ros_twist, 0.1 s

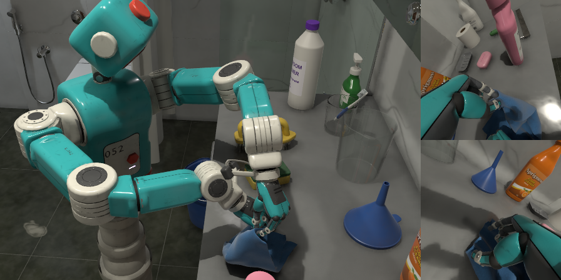R 409 121 36, -15 31 -94, 89 46 1, 25, tips 10 7 82, 10 55 83, 4 29 49, -6 26 43, -14 26 39. L 474 41 125, -18 -26 -95, -98 0 18, 0, tips 8 -26 81, 11 -36 82, 4 -30 42, -6 -28 37, -14 -28 34. Camera 789 -336 654, -62 53 -58, 65 76 1

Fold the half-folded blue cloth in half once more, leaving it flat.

right_twist: {linear: {x: 0.028, y: 0.005, z: -0.019}, angular: {x: 0.00, y: -0.06, z: -0.21}}
right_gripper: {position: 0.025}
right_thumb: {thumb_x: 0.000, thumb_y: 0.000, thumb_z: 0.000}
right_index: {index_x: 0.000, index_y: 0.000, index_z: 0.000}
right_middle: {middle_x: 0.000, middle_y: 0.000, middle_z: 0.000}
right_ring: {ring_x: 0.000, ring_y: 0.000, ring_z: 0.000}
right_little: {little_x: 0.000, little_y: 0.000, little_z: 0.000}
left_twist: {linear: {x: 0.000, y: 0.000, z: 0.000}, angular: {x: 0.00, y: 0.00, z: 0.00}}
left_gripper: {position: 0.000}
left_thumb: {thumb_x: 0.000, thumb_y: 0.000, thumb_z: 0.000}
left_index: {index_x: 0.000, index_y: 0.000, index_z: 0.000}
left_middle: {middle_x: 0.000, middle_y: 0.000, middle_z: 0.000}
left_ring: {ring_x: 0.000, ring_y: 0.000, ring_z: 0.000}
left_little: {little_x: 0.000, little_y: 0.000, little_z: 0.000}
